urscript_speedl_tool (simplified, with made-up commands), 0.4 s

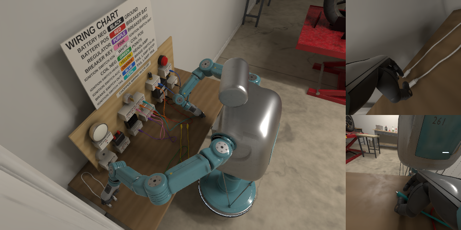R 132 1120 897, 43 84 34, 62 0 -78, 11, tips 17 28 107, 17 66 108, 6 44 74. L -393 1093 319, 4 100 -3, 61 0 79, 10, tips 18 -29 106, 18 -65 108, 6 -44 74. Base. Camera 1927, -5 78 62, 100 6 0

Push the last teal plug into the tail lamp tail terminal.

right: speedl(in_tool([-0.018, 0.001, 0.020, 0.00, 0.00, 0.00]), a=5)
right: rq_move(225)
right: set_thumb([0.000, 0.000, 0.000])
right: set_index([0.000, 0.000, 0.000])
right: set_middle([0.000, 0.000, 0.000])
left: speedl(in_tool([0.000, 0.000, 0.000, 0.00, 0.00, 0.00]), a=5)
left: rq_move(228)
left: set_thumb([0.000, 0.000, 0.000])
left: set_index([0.000, 0.000, 0.000])
left: set_middle([0.000, 0.000, 0.000])
set_base([0.000, 0.000, 0.000])
